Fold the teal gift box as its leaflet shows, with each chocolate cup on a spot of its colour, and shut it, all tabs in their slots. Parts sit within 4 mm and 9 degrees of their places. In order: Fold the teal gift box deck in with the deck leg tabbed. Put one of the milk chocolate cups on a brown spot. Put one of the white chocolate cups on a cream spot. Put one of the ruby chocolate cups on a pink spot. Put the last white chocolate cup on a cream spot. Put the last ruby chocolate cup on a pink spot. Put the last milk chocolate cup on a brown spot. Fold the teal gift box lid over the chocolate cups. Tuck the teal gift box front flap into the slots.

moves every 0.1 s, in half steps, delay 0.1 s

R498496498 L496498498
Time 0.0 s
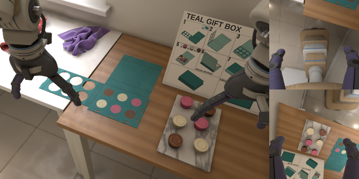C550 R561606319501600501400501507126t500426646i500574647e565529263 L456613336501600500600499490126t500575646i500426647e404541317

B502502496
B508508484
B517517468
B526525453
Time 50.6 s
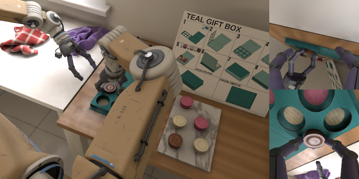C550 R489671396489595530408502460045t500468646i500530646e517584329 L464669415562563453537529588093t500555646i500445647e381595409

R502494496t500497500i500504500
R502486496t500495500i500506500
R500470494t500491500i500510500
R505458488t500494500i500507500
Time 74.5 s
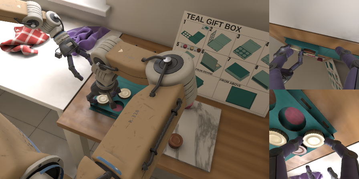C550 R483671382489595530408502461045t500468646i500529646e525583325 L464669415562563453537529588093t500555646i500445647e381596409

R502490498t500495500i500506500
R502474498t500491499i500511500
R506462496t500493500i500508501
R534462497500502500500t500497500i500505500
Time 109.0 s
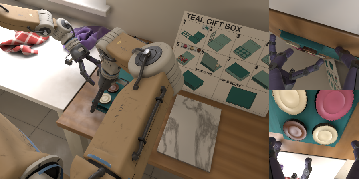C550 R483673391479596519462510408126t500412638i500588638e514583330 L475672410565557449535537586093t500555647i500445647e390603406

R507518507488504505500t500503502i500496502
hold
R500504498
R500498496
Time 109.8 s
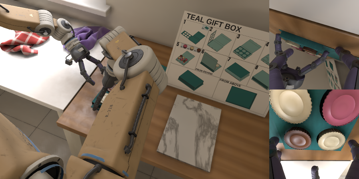C550 R485676393476596512459502409126t500418642i500582642e510587332 L476672410565557449535537586093t500555646i500445647e390603406

Rt500510504i500490505
Rt500511503i500489504
Ri500490502
Rt500497499i500497501
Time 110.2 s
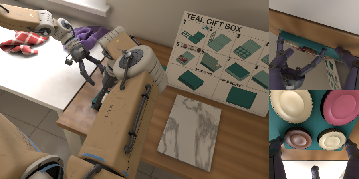C550 R485676393476596512459502409126t500428645i500572646e510587332 L476672410565557449535537586093t500555646i500445647e390603406

Rt500506502i500482505
Rt500518505i500467507
Rt500523506i500463506
Rt500527506i500458503
Rt500531505
Rt500530505
Rt500529505
hold
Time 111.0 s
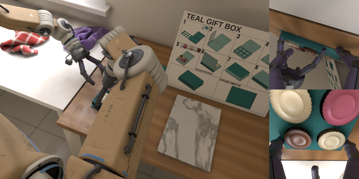C550 R485676393477596513459502409124t500429646i500569647e510587332 L476672410565557449535537586093t500555646i500445647e390603406

R500496494
R498494494
R497490492502498500500
R495488492504496500500
R495488492504496498500
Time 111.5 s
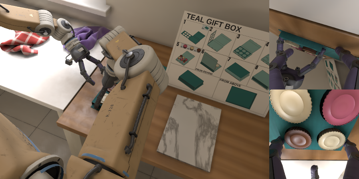C550 R484675392476596513460503408124t500429646i500569647e511585331 L476672410565557449535537586093t500555646i500445647e390603406

R495490492506496498500
R495488490506498498500
R495488490506498496500
R497488492508498497500
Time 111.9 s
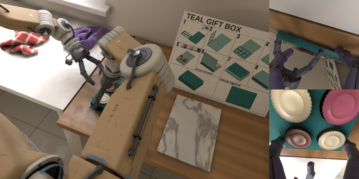C550 R483673391477596516462507408124t500429646i500569647e514583330 L476672410565557449535537586093t500555646i500445647e390603406

R496490494508498497500
R498490494508500497500
R498492494508500497500
hold
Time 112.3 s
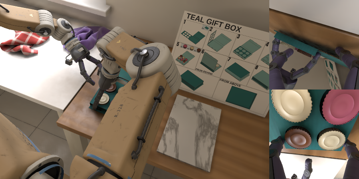C550 R482672390480596521464513408124t500429646i500569647e517582329 L476672410565557449535537586093t500555646i500445647e390603406

hold
hold
L509498491
L519498485
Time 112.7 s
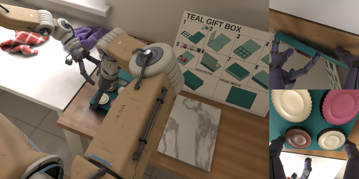C550 R482672390480595522464514408124t500429646i500569647e517582328 L476672410565557449535537586093t500555646i500445647e390603406

L528498482
L530498482
L530498482
R500498498 L528498480502500500500
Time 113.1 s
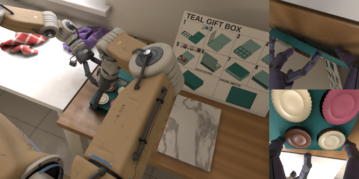C550 R482672390480595522464514408124t500429646i500569647e517582328 L482672408564557449535537586093t500555646i500445647e395604404

R500502498 L517502483510500499500
R498508498t500522505i500468504 L507506487518502495500
R498506498t500507502i500489503 Lt500501500
Rt500499500i500501500 L499500492504500498500
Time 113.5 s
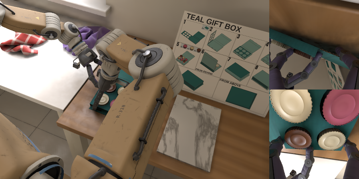C550 R482673390480595523464514408125t500428646i500570647e517583329 L484673406566560454536528589094t500556646i500445647e395602404

R500500496t500497500i500502501
Rt500495499i500504500 L500498496
Rt500492496i500508497 L500498496t500499500
Ri500507496
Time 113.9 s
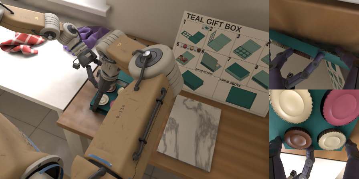C550 R482674390480595523464514408126t500422644i500576646e517583329 L484673406566560455536528589094t500556646i500445647e394602404

Rt500497498i500504497
hold
hold
hold
hold
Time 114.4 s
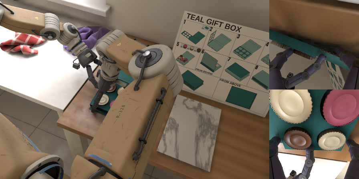C550 R482674390480595523464514408126t500419642i500580643e517583329 L484673406566560455536528589094t500555646i500445647e394602404

R500494498
R500476496 Lt500499501
R502454494500504500500t500504502i500497502
R507436493498524502500
R509430489496550504500t500506503i500491503 L500498494502502500500
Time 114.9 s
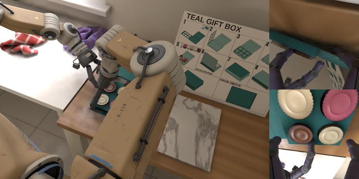C550 R483666390481595523458514410126t500422644i500578644e518578327 L484673406566560455536528589093t500555646i500445647e394602405

R513436483496574506500i500493502 L501502492514502497500
R516450481494586506500t500508502i500492502 L501504488527502492500
R518454481494596506500t500509501i500493501e496480496 L501500490535502489500i500501500
R514454481492596505500t500508500i500488501e486480501 L498492494537502485500
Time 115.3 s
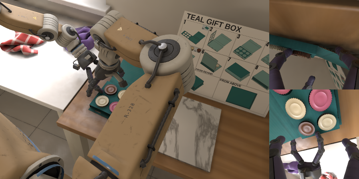C550 R486655387492596528415508448121t500431647i500569647e521573325 L484673405568563463537514592096t500555647i500443646e391599406

R513452483494594506500t500509499i500488500e478466500 L496490494538504481500t500495500i500509501
R513452485496586506500t500508500i500489500e470454500 L496488494534504475500t500491500i500514501
R513448489496578506500t500507500i500489500e466446495 L496488496530506470500t500490500i500517501
R513442493498570506500t500506500i500488500e464448493 L496490498529506468500i500515501
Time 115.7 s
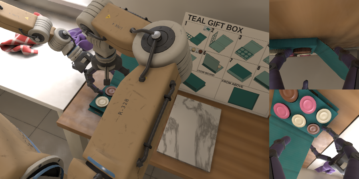C550 R490645384505597525400503507096t500441646i500554647e516564324 L484670404577558474539489591089t500551647i500446646e385597408

R512424499504556502500t500506500i500490500e465438483 L496490498529508466500t500496500i500510501
R513410507510538499500t500507500i500496500e468440479 L496490496527510466500t500498500e468540501
R520406526514518495500t500508500i500497500e469452483 L496490494527512468500t500499500i500503501e470546498
R526416550517506493500t500501500 L497488492529512468500t500500499i500500501
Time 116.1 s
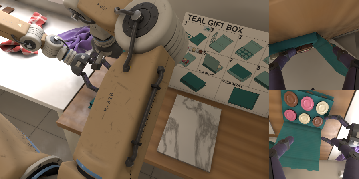C550 R493628386513595528407502536079t500450646i500546647e510552320 L484668404587544477539466586079t500549647i500453647e378604408

R534446573515500493500t500503500i500488499 L497486492529512468500i500498500
R537474585512500495500i500499500 L497486490528512470500t500501500i500497500
R534494575510500497500t500504500i500502500 L497486488530510472500
R526498556508500497500t500503500 L497484486532508474500t500497500i500501499
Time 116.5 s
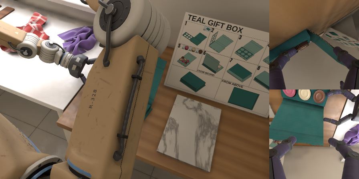C550 R500621403516592536407502537072t500453646i500542647e501554324 L483666402593530477537444574083t500552646i500452647e375609408

R514500529506500496500 L495484486532508474500
L495484486532508476500i500500499
L495486486534508479500t500505500i500494500
L495488484534508481500t500507500i500492500e494522494
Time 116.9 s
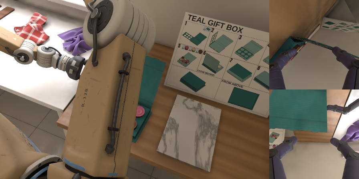C550 R502621407517591538407502537073t500455646i500544647e499557326 L482663400595520478529423557081t500549646i500452646e374611407

L495490484532508480500t500508500e494522494
L495490486530506480500t500506500i500497500
L497492490519504487500
L500494494508502495500
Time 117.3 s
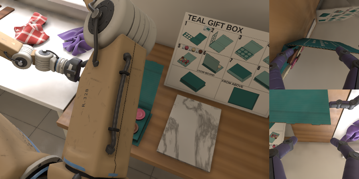C550 R502622407517591538407502537073t500455646i500544647e499557326 L481661398596513477521411539095t500557646i500446646e372614406

L500496496
hold
Lt500499500
hold
R502498494 Lt500498500
R503498492 L502496496
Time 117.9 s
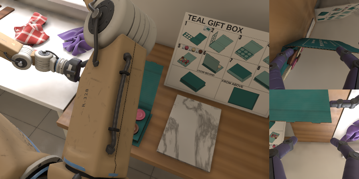C550 R502622407517591538407502537073t500455646i500544647e499557326 L481661398596512477521410539095t500557646i500446646e372615406

Lt500498500
Lt500498500
hold
hold
R509512489498500502500 Lt500498500
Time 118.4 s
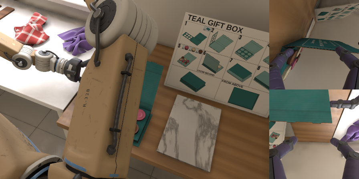C550 R502622407517591538407502537073t500455646i500544647e500556326 L482661397596512477521410539093t500556646i500446646e373615406

R520524482496498502500
R524536478494498504500
R524540478492500503500
R514538481494500504500
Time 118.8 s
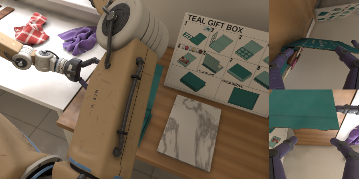C550 R506629403515593534407502536073t500455646i500544647e505559325 L482661397596512477521410539092t500555646i500446646e373615406

R503528484496500502500 L496496498
R499514488 L484492499496498504500
L472492502489494509500t500496500i500504500
L470498496474486518500t500493501i500511501
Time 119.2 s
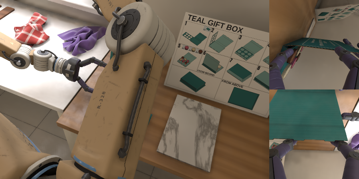C550 R507633402515593533407502536073t500455646i500544647e507560326 L479660398597514478523412542090t500553646i500446646e369613407

R500498496 L475504486460478529500t500483500i500527499
L484508479451474534500t500501500i500499500
L488508475449472536500t500496500i500508499e493470507
L492510473449470538500t500505500i500491500
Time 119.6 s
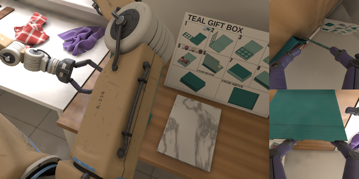C550 R507633402515593532407502536073t500455646i500544647e507560326 L475663395595530488529437572072t500546646i500458647e364608408

L494512471449468536500t500499499i500499498
L499514468451466536500t500502500i500498500
L501516466453466536500t500494500i500510499
L505514466455466535500t500498499i500500499
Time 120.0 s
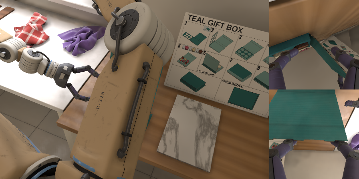C550 R507633402515593532407502536073t500455646i500544647e507560326 L474667389586550495521474594069t500545646i500459646e368603409

Rt500500499 L509512469459466531500t500494500i500507499
L520510470474472522500t500499496i500499494e564480497
L528506472487480513500t500496499i500504500
L522502482496490506500t500487497i500517496
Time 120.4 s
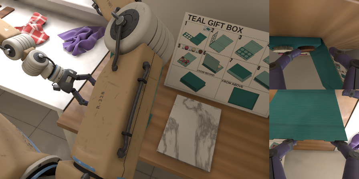C550 R507633402515593532407502536072t500455645i500544647e507560326 L477670384578563500504496600061t500540644i500463643e379600409

Lt500499496i500498499
Rt500500501 Lt500494498i500508497
Lt500507498i500489498
Lt500499500i500501499
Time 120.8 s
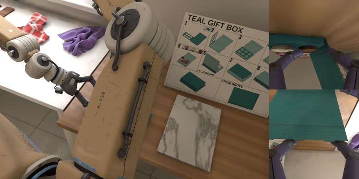C550 R507633402515593532407502536073t500455646i500544647e507560326 L478670383577563501502496600048t500534641i500469641e380600409

Lt500505498i500492499
L500498498t500498500i500503499
L502504496t500493499i500511497
L504512496500498502500t500502500i500496500
L506516494t500505499
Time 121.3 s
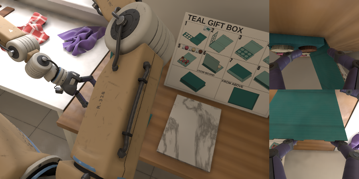C550 R507633402515593532407502536073t500455646i500544647e507560326 L478671383577563501502496600045t500533640i500471639e381601408

L506514494
L504508496
Li500495501
Li500494501
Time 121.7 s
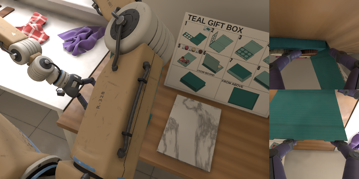C550 R507633402515593532407502536073t500455646i500544647e507560326 L479673382577564501501497600057t500539639i500465639e382602408

Li500493502
Li500492502
L498502498502502500500i500492503
L496502498502504500500i500491503
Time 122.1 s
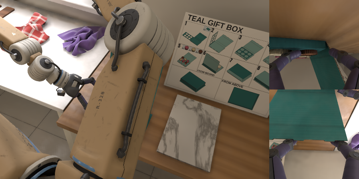C550 R507633402515593532407502536073t500455646i500544647e507560326 L479673383577563500502497600059t500539639i500464639e382602408

Rt500500499 L496502496502504500500i500491503
R499496492 L496506496i500491502
R494492479 Li500491502
R485488463498500502500 Li500491502
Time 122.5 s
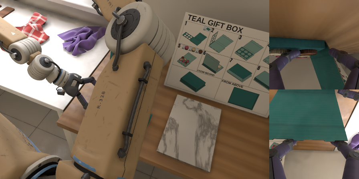C550 R506632401515593533407502536072t500455645i500544647e508559325 L479672383578563499503497600060t500539639i500462640e381603408

R478486448 L496506494i500491502
R475488436496500502500t500500501
R472492428496500502500 Li500490501
R470494423494500504500e524476472
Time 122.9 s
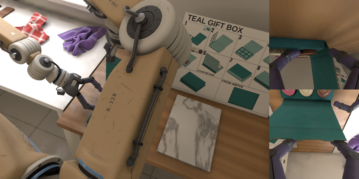C550 R501630389514594531407502536073t500454646i500544647e515555320 L479672383578563499503497600060t500539639i500462640e381603408

R470500423494500504500e516472473
R470508423494500502500e516482477
R468516421494500502500e519494483 Li500490501
R470520427e517502491 Li500490502
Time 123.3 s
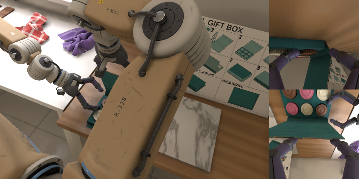C550 R494632373513595528407502536073t500455646i500544647e519551314 L479672383578563499503497600061t500539639i500462640e381603408

R475520442e512504495
R483518457498500502500e508506499
R492510475 Li500490502
R497502490
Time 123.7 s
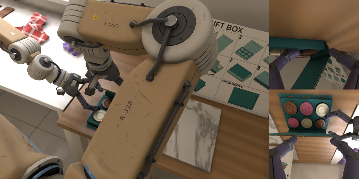C550 R491636364512595527407502536073t500455646i500544647e521551313 L479672383578563499503497600062t500539639i500461640e381603408

hold
Rt500501499
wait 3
R500498498
hold
Rt500500501
Rt500499501 Li500490501
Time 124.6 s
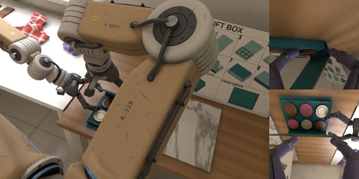C550 R491636364512596527407502536072t500455646i500544647e521551313 L479672383578563499503497600062t500539639i500461640e381603408

hold
R496504494
R495516486498500500500
R492528477498500502500
R490534471496500502500
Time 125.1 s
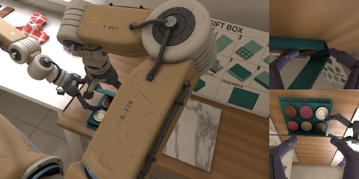C550 R490639362512596526407502536073t500455646i500544647e521553314 L479672383578563499503497600062t500539639i500461640e381603408

R490536471 L498502494
R492534473498500502500 L498494496
R493524481498500502500 L498488502502504500500t500508507i500481507
R497510490 L497484514500510498500i500483507
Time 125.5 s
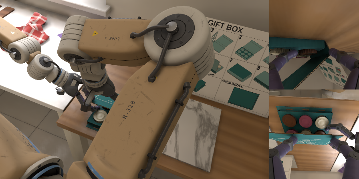C550 R488646358511597524407502536073t500455646i500544647e522557316 L479672383577563499504497600074t500541641i500450643e380602408

L501484516500518498500t500507505i500496505
L507490509500528498500t500502501i500504502
L514498501498534498500i500510500
Rt500501499 L516502495496536498500
